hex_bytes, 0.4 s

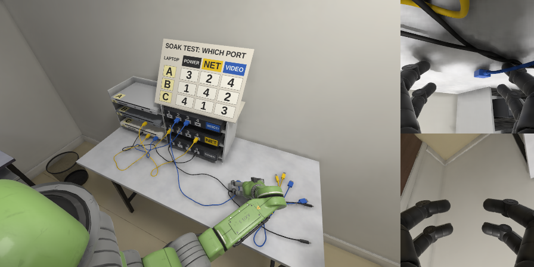R 587 440 161, 53 79 31, -50 0 87, 40, tips 18 -28 131, 18 28 130, -18 28 131, -18 -28 131. L 209 715 449, -7 74 67, -99 0 -10, 100, tips 18 56 147, 18 -60 146, -18 -55 146, -18 55 146. Base. Head 25 41. Camera 1540, 0 66 75, 100 0 0

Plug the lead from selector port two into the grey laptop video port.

800800800800800800AEF8008008008008008008008008008008008007CB8536FF7F48AE7EB3FE7FF7F3800800814806800800800800800800800800800800800
